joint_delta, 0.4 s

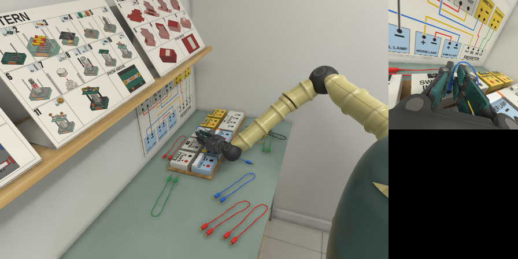R joints 101 30 49 102 -4 70 126, 944 -128 908, 99 -5 -11, -5 -100 1, 11. Torso joints 606. Base. Camera 14 616 1647, 69 -52 -51, -63 -77 -6

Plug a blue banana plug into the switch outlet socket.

R500503501503503499501489 B500500500
